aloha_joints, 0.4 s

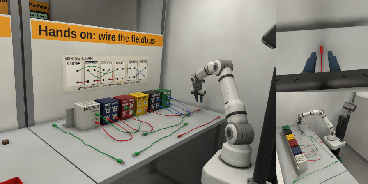R joints 43 32 82 -28 51 67, 487 -514 93, -4 -47 -88, -100 8 0, 28. Torso joints 382. Base. Camera -143 1169 510, 59 -78 -21, -79 -61 6
[0.753, 0.567, 1.429, -0.495, 0.894, 1.166, 0.25, 0.382, 0.000, 0.000, 0.000]

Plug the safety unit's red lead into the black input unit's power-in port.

[0.774, 0.656, 1.418, -0.541, 0.836, 1.258, 0.25, 0.382, 0.000, 0.000, 0.000]
